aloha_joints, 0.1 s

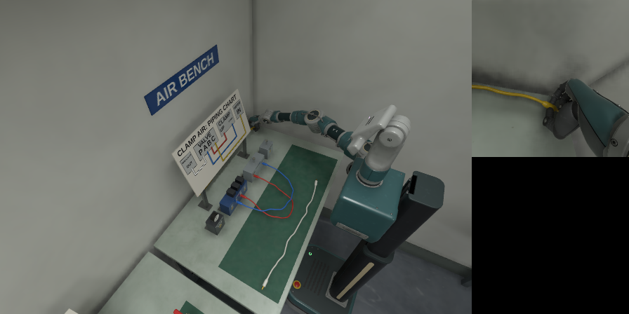R joints 79 38 -114 32 -91 24 -146, 755 -456 -4, 14 -2 -99, 91 -40 14, 0, tips 19 37 105, 18 58 107, 6 45 63, -10 42 56, -22 41 51. Torso joints 679. Base. Camera 124 609 1081, 41 -54 -74, -84 -54 -7
[1.380, 0.662, -1.995, 0.565, -1.586, 0.413, -2.555, 0.00, 0.019, 0.037, 0.105, 0.018, 0.058, 0.107, 0.006, 0.045, 0.063, -0.010, 0.042, 0.056, -0.022, 0.041, 0.051, 0.679, 0.000, 0.000, 0.000]

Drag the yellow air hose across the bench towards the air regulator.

[1.440, 0.706, -2.045, 0.672, -1.666, 0.427, -2.442, 0.00, 0.020, 0.053, 0.095, 0.022, 0.041, 0.096, 0.006, 0.045, 0.063, -0.010, 0.043, 0.056, -0.021, 0.041, 0.052, 0.679, 0.000, 0.000, 0.000]
